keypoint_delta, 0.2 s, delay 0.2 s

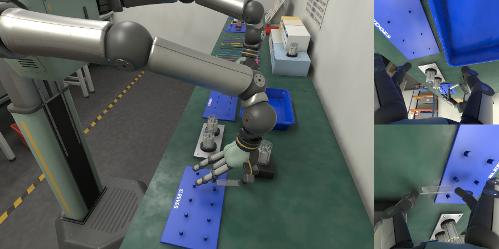R 109 539 478, -20 98 9, -98 -19 -10, 76, tips 0 -48 145, 23 99 132, 0 46 147, -23 102 129. L 191 462 846, -23 93 -30, 80 0 -60, 105, tips 0 62 145, 23 -102 129, 0 -61 147, -23 -102 129. Base. Camera 568, -2 58 81, 100 3 0

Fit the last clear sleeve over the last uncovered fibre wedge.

R498506501505501500496499499t500500500i500504496m500500500r500499500 L500500500503500498496500503t500500500i500500500m500499500r500500500 B500500500
